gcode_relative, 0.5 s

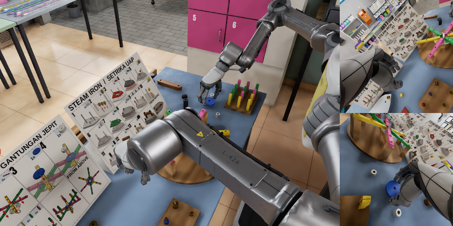R 529 -89 37, 1 2 -100, 48 88 3, 53, tips 13 17 134, 25 86 136, 7 85 135, -11 44 69. L 483 533 244, 0 0 -100, -92 40 0, 32, tips 15 -27 134, 25 -75 135, 7 -75 135, -11 -44 71. Base. Camera 205 849 804, 38 -65 -66, -87 -48 -2

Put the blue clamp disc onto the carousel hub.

T1 G91 G1 X0.7 Y-0.5 Z38.2 A0.0 B0.0 C0.0 S50.0
T2 G91 G1 X0.0 Y0.0 Z0.0 A0.0 B0.0 C0.0 S32.1
